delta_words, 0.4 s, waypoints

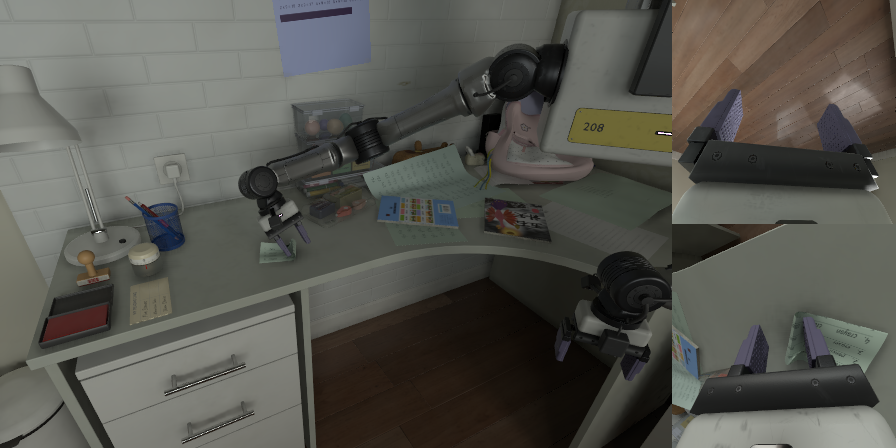R -100 483 756, 47 87 -15, -82 38 -42, 45. L 461 532 452, 0 100 0, 92 0 -40, 94. Camera 1263, 0 49 87, 100 0 0

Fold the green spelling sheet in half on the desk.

R right 2 down 3 away 8 ccw 18 tipright 1 open 1 L right 1 tipaway 0
